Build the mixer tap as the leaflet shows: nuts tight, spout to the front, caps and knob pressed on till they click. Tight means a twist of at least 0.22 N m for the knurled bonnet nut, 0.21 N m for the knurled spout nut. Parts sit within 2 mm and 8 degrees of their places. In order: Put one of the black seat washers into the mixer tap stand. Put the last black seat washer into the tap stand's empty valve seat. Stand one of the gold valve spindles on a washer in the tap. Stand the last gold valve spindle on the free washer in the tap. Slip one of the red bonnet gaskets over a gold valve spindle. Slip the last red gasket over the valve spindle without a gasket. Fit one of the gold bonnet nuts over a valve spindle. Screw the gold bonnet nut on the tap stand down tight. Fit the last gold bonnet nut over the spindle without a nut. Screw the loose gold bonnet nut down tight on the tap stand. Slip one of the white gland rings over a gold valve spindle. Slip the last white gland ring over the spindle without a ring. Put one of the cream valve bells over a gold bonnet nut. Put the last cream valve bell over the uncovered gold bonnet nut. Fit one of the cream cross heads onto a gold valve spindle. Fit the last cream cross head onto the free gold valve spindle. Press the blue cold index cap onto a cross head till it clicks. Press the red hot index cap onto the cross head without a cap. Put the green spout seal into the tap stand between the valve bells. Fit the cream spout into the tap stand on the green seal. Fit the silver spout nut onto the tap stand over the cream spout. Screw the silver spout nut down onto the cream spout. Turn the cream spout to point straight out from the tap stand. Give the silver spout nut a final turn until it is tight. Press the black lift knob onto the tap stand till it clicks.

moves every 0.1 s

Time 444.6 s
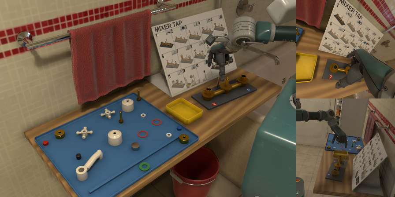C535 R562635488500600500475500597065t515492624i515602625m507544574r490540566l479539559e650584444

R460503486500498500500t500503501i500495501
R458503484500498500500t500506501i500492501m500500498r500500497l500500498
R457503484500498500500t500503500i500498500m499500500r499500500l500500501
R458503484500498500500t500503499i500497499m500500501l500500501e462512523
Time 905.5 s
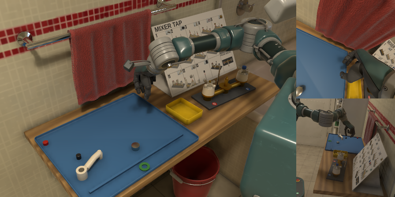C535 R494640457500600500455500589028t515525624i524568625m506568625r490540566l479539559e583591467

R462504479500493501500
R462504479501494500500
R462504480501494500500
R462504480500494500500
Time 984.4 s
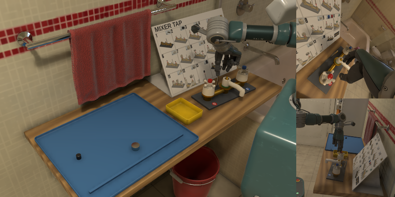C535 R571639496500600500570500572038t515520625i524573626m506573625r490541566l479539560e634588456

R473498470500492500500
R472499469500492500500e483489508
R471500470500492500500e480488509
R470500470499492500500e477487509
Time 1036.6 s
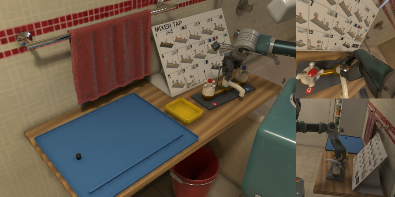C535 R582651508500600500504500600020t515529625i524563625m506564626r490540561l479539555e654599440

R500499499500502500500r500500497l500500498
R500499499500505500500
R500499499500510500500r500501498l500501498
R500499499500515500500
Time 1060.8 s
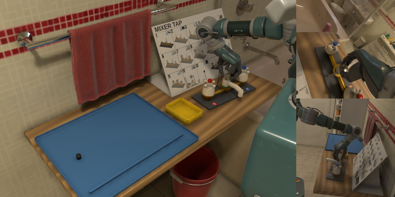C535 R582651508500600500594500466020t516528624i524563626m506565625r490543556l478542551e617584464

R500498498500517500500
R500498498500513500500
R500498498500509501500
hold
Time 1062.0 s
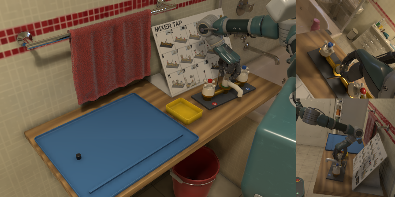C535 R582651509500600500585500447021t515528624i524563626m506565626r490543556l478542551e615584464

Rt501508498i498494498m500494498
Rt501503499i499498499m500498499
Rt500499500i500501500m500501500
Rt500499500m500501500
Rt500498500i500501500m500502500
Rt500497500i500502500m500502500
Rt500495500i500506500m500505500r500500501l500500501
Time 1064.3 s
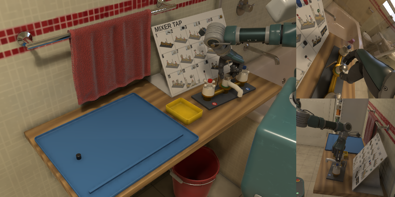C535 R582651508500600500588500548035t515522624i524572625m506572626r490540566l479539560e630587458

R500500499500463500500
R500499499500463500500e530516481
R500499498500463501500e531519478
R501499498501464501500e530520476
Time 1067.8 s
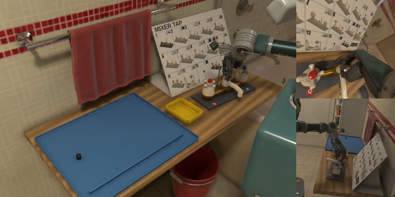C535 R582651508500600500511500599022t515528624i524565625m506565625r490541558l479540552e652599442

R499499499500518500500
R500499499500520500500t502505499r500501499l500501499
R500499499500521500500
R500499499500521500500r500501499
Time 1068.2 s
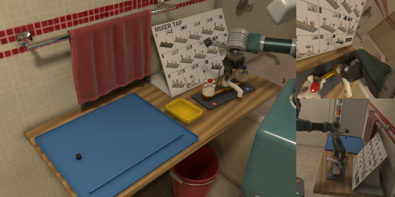C535 R582651508500600500538500593022t515528624i524564625m506565625r490542557l478542551e647596447

R500499499500520500500t502506499
R500499499500520500500
R500499498500520500500
R500499498500521499500
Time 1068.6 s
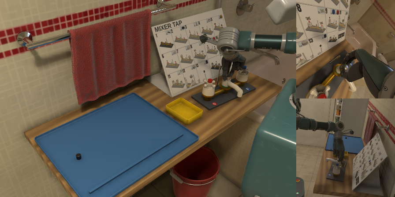C535 R582651508500600500562500578021t515529624i524564625m506565625r490543556l478542551e641592452

R500499499500521499500
R500499499500520500500
R501499499500520500500
R501499499500520500500
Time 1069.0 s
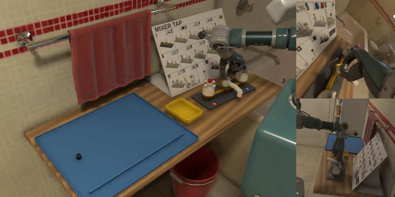C535 R582651508500600500582500557021t516529624i524564625m506565625r490543556l478542551e634589456

R500499499500521500500
R500499499500521500500t501507498i499497500m500494498
R500498499500520500500
R500498499500520500500
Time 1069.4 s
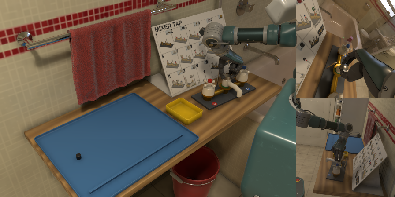C535 R582651508500600500595500531021t516529624i524564625m506565625r490543556l478542551e628587459

R500498499500520500500
R500498499500521500500e485494506
R500498499500520500500
R500498499500520500500
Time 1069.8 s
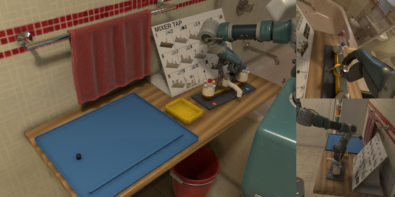C535 R582651509500600500600500503021t515529624i523564625m506565626r490543556l478542551e623585462

R500499498500520500500
R500499498500521500500e487496504
R500499498500521500500
R499498499500520500500
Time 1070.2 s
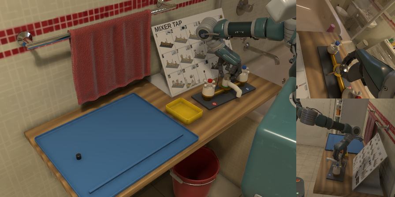C535 R582651509500600500597500474021t516529624i524564625m506565625r490543556l478542551e618584463

R500498499500519500500
R500498499500518500500
R500498498500514500500
R500498498500510500500t501509498i500496499m499493497
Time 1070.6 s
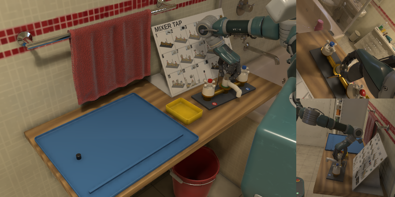C535 R582651509500600500587500451021t516529624i524564626m506565626r490543556l478542551e615585464

Rt500506499i500497499m499494498
R500498499501502500500
hold
hold
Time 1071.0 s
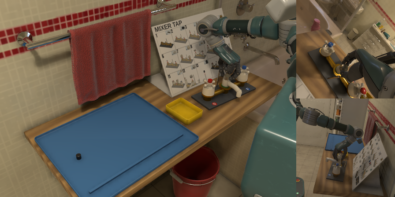C535 R582651509500600500585500447022t515529624i524565625m506566626r490543556l478542551e615585464

hold
Rt501508498i499496499
Rt501509498m500493497
Rt501510498i499495499
Rt501506499i499497499m500494498
Rt500505499m500495498
Rt500502499i500499499m500498499
Rt500500499i501500500m500501500
Rt500499500i500501500
R500499498t500498500i500502500m500501500
Rt500498500i499502500m500502500
Rt500496500i500505500m500505500
Rt500495500i500506500m500505499r500499504l500500503
Ri500504500l500499504
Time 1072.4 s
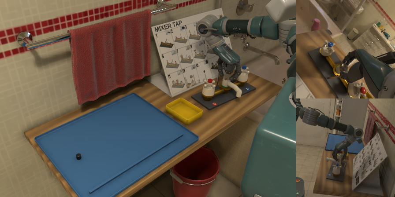C535 R582651509500600500585500447031t515524624i524571625m506571626r490542557l478542552e615585464

Rr500498507l501497504
Rm501500500l501498504
R500499498500497500500r500499505l500500503
R500499498500493500500r500500502l500500503
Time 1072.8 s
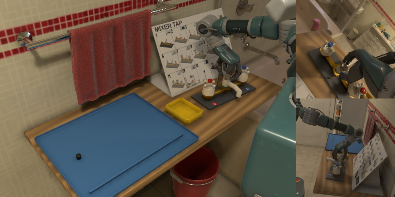C535 R582651509500600500586500448035t515522624i524572625m506572625r490540564l479540557e615585464

R500499498500488500500r500500502
R501499499500483500500
R501499499500478500500l500500501
R500499498500473500500
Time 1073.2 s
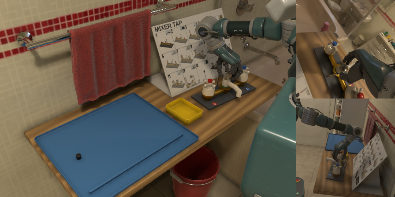C535 R582651509500600500595500469035t515522624i524572625m507572625r490540566l479539559e617585464

R500499498500469500500
R500499498500465500500
R500499498500464500500
R500499498500463500500
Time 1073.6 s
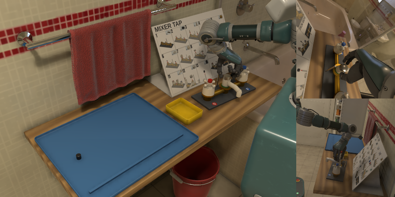C535 R582651508500600500599500515035t515522624i524572625m507572625r490540566l478539560e625586461

R500499499501463500500
R500499499501463500500
R500499499500464500500
R501499499500464500500
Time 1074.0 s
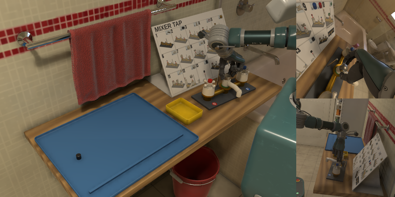C535 R582651509500600500578500562035t515522624i524572625m507572625r490540566l478539560e635589456

R501499498500463500500e531516479
R501499498500463500500e530519476
R500500498500466500500e527519477
R500500498500470501500
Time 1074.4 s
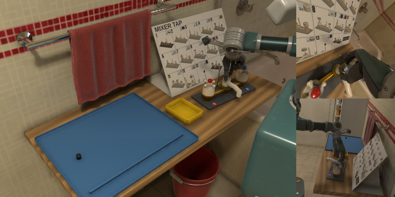C535 R582651508501600500538500593035t515522624i524572625m507572625r490540566l478539560e647596447

R500501498500475501500
R501501498501480500500
R500500498501485500500
R500500498500489500500
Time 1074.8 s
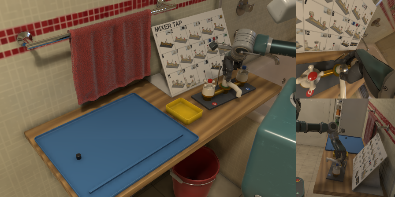C535 R582651508501600500509500600035t515522624i524572625m507572625r490540566l478539560e653599441

hold
hold
hold
Rt500503500i500495500m500496500
Rt500504500m500495500
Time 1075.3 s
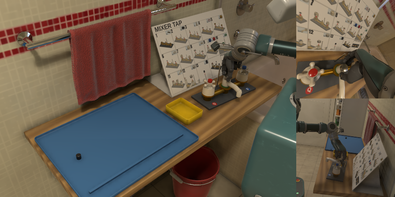C535 R582651508500600500504500600034t515523624i524571625m507571625r490540566l478539560e653600440

Ri500495500m500495500
Rt500503500i500494500m500495500
Rt500503500i500495500m500495500
Rt500503500i500494500m499500500
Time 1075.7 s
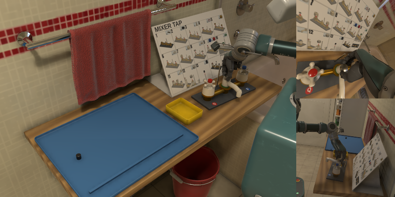C535 R582651508500600500504500600023t515527624i524564626m507566626r490540566l478539560e653600440

Rt500499500i500498499m500499499
Rt500503499i499497499m500497499
Rt500507498i499496498m500495498r500500497l500500497
Rl501500497
Ri499495499r500500497
Rm500496499r500500497l501501498
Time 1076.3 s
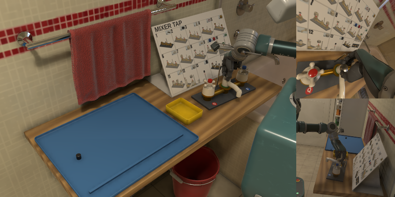C535 R582652508500600500504500600021t515528624i524563625m506565625r490540563l479539557e653600440

Rl500500498
Rt500506499r500500497l500500498
Rr500500497l500500498
hold
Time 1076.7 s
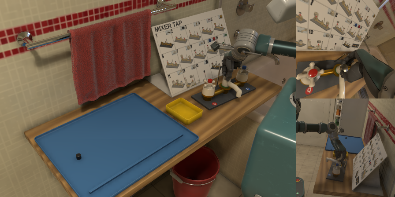C535 R582652508500600500504500600021t515528624i524563626m506565625r490540559l479540554e653600441

Rr500501498l500501498
hold
R500499499500503500500
R500499499500508500500r500501499l500501499
R501499499500513500500
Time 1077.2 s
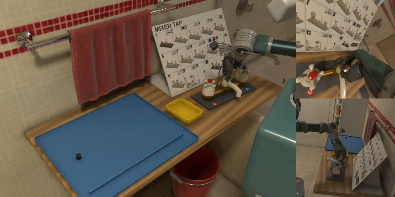C535 R582652508500600500511500599021t515528624i524563626m506565625r490541558l478541552e653599441

R501499498500517500500
R500499498500519500500r499501499
R500499498500520500500
R500499498500520500500t501508498m500495498
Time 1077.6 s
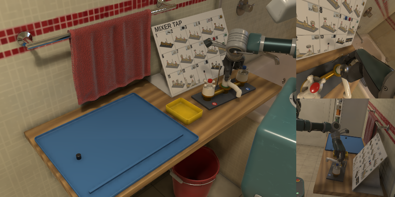C535 R582652508500600500537500593021t515528624i524563626m506565625r490542557l478542552e648596446

R500499498500521500500t501506499r500501499
R500499499500521500500t501507498
R500499499500520500500t501508498i499495498l500500499
R500499498500520500500t501506499i499496499m499496499
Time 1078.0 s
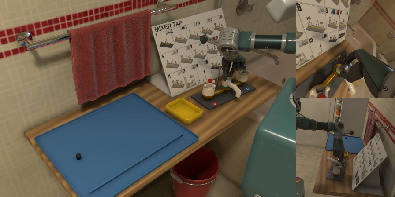C535 R582652508500600500562500579021t515528624i524563625m507565625r490543556l478542551e642592451

R500499498500521500500
R500499498500521499500
R500499498500520499500
R500499498500520500500
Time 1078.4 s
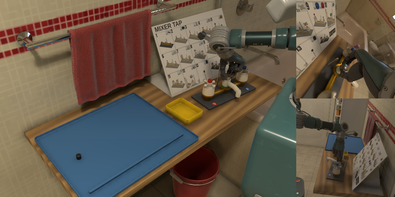C535 R582652508500600501582499558021t515528624i524563626m506565625r490543556l478542551e635589456

R500498498500520500500
R500499499500520500500
R500499499500521500500
R500498499500521500500
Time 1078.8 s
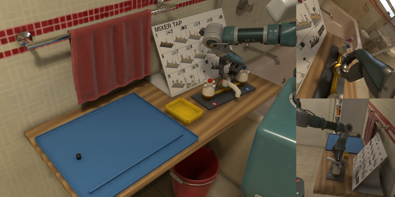C535 R582652508500600500595500531021t515528624i524563626m506565625r490543556l478542551e629587459

R500499499500520500500
R500499499500520500500e485493505
R500498499500520501500
R500498499500521501500
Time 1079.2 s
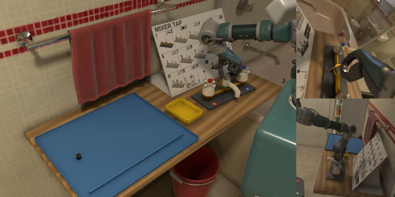C535 R582651509500600500600500504021t515528624i524563626m506565625r490543556l478542551e623585461

R500499498500521500500
R500498498500520500500
R500498498500520500500
R500498499500520500500
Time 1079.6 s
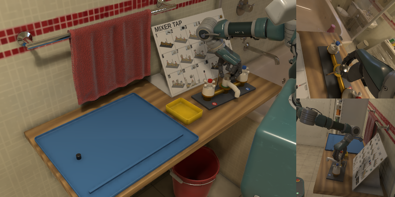C535 R582651509500600500597500475021t515528624i524563626m506565625r490543556l478542551e619584463

R499499499500520500500
R499499498500519500500
R499499498500517500500
R500499499500513500500t501507498i499494498m500494498
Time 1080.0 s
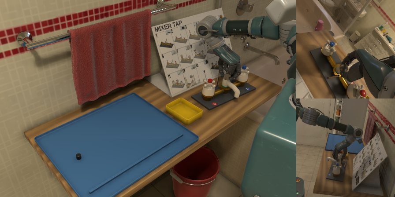C535 R582652509501600500587499451021t515528624i524563626m506565625r490543556l478542551e615584464

R500499499500508501500t501508498
hold
Ri499494498
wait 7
Rt501506499i499496499m500495499
Rt500502500i500499500m500499500
Rt500499500i500501500m500501500
Rt500499500i500501500m500501500
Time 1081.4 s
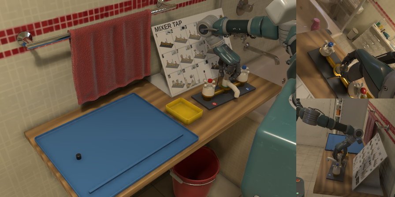C535 R582652509500600500585500447023t514528624i525565626m506567626r490543556l478542551e614585464

Rt500498500i500502500m500502500
R500499498t500497500i500502500m500502500
Rt500494500i499507499m500505499r500499502l500499501
Ri499507499r500498504l500499504
Rr500499503l500499503
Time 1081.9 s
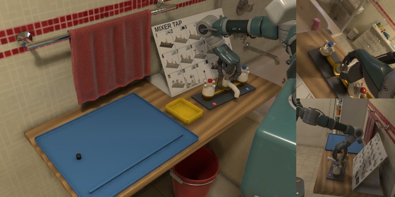C535 R582651509500600500585500447033t514523624i524571625m506571625r490542558l478541552e614585464

Ri500502500r500499506l501499505
Rt501500500m501500500
R500499498500496500500i500499500r500500504l500500503
R500499498500491500500r500500502l500500502
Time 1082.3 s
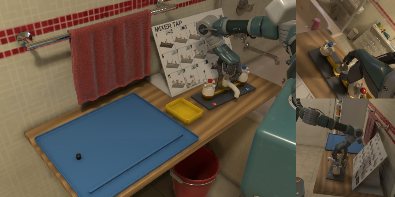C535 R582652509500600500586500449036t515522624i524573625m506572625r490541563l478540557e615585464

R501499498500486500500r500500502l500500502
R501499498501482500500r500499502l501499502
R500499498501477500500
R500499499500472500500
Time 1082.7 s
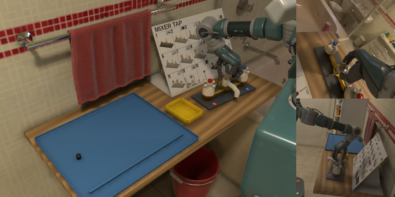C535 R582651508500600500596500471035t515522624i524572625m507572625r490540566l479539559e618585463

R500499499500467500500e514499495
R501499499500465500500
R500499498500464500500
R500500498500463500500
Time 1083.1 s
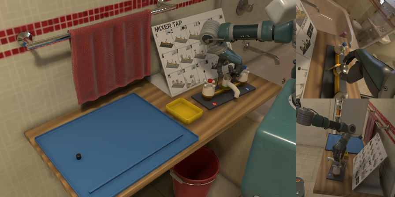C535 R582651509500600500598500519035t515522624i524572625m507572625r490540566l479539559e625585461

R500499499501463500500
R500499499501463500500
R500499499501463500500
R501500498500463500500
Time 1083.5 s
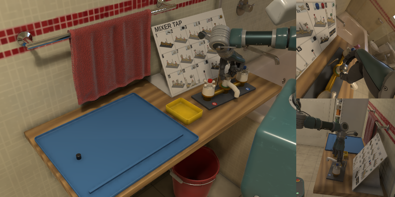C535 R582651509500600500575500566035t515522624i524572625m507572625r490540566l479539559e637590455

R501499498500464500500
R500499498500464500500
R500499499500467500500
R500500499500471500500e521515480
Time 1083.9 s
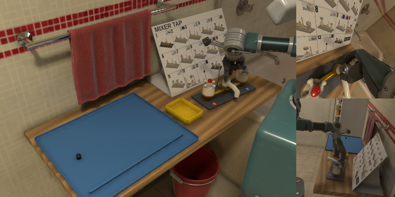C535 R582651509500600500535500594035t515522624i524572625m507572625r490540566l479539559e648596447

R500499499501477500500
R500500498501481501500
R500500497500486500500
R500499498500491501500
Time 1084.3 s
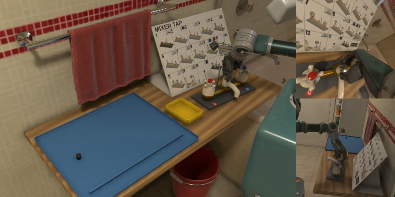C535 R582651508501600500507500600035t515522624i524572625m507572625r490540566l479539559e653600441

hold
R500500499500499500500
Ri500501500
Rt500504500i500497500m500496500
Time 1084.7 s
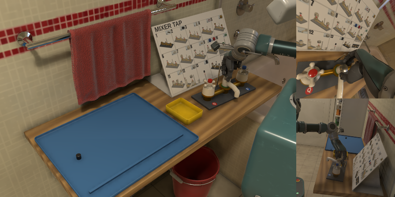C535 R582651508500600500503500600035t515522624i524572625m507572625r490540566l479539559e653600441

hold
Rt500504500m500496500
Rt500503500i500497500m500496500
Rt500503500i500497500m500496500
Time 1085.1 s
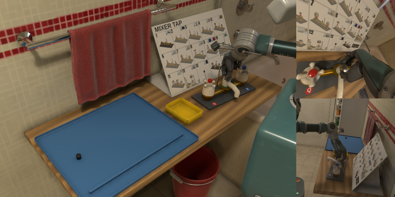C535 R582651508500600500503500600027t515526624i524569625m507567625r490540566l479539559e653600441

Rt500498500i500497500m500496500
Ri500497500m500495500
Ri500497500m500501500
R500499498i500497500m500501500
Ri500496500
